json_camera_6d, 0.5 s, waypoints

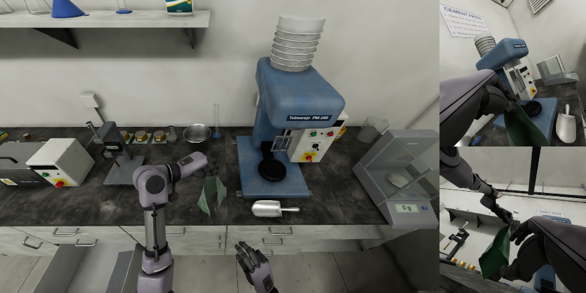R 70 381 613, -57 -42 71, 0 -86 -51, 55, tips 15 12 124, 24 81 125, 5 82 125, -11 40 66, -27 38 59. L -18 96 602, 59 43 68, -59 81 0, 0, tips 11 -47 124, 21 -50 125, 5 -55 127, -12 -43 55, -28 -40 51. Base. Head 0 46. Camera 1625, 0 -70 -72
{"right": {"position": [0.070, 0.381, 0.613], "rotation": [-0.824, 0.291, -0.487, -0.004, -0.861, -0.508], "gripper": 0.055, "thumb": [0.015, 0.012, 0.124], "index": [0.024, 0.081, 0.125], "middle": [0.005, 0.082, 0.125], "ring": [-0.011, 0.040, 0.066], "little": [-0.027, 0.038, 0.059]}, "left": {"position": [-0.018, 0.096, 0.602], "rotation": [0.549, 0.404, -0.732, -0.588, 0.809, 0.005], "gripper": 0.000, "thumb": [0.011, -0.047, 0.124], "index": [0.021, -0.050, 0.125], "middle": [0.005, -0.055, 0.127], "ring": [-0.012, -0.043, 0.055], "little": [-0.028, -0.040, 0.051]}, "base": [0.000, 0.000, 0.000], "head": [0.001, 0.799]}

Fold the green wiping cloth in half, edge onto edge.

{"right": {"position": [0.070, 0.381, 0.613], "rotation": [-0.824, 0.291, -0.487, -0.004, -0.861, -0.508], "gripper": 0.055, "thumb": [0.015, 0.012, 0.124], "index": [0.024, 0.081, 0.125], "middle": [0.005, 0.082, 0.125], "ring": [-0.012, 0.040, 0.066], "little": [-0.027, 0.038, 0.059]}, "left": {"position": [-0.018, 0.096, 0.602], "rotation": [0.550, 0.404, -0.731, -0.588, 0.809, 0.005], "gripper": 0.000, "thumb": [0.022, -0.089, 0.097], "index": [0.019, -0.025, 0.112], "middle": [0.005, -0.031, 0.111], "ring": [-0.012, -0.043, 0.056], "little": [-0.027, -0.040, 0.051]}, "base": [0.000, 0.011, 0.000], "head": [0.002, 0.800]}
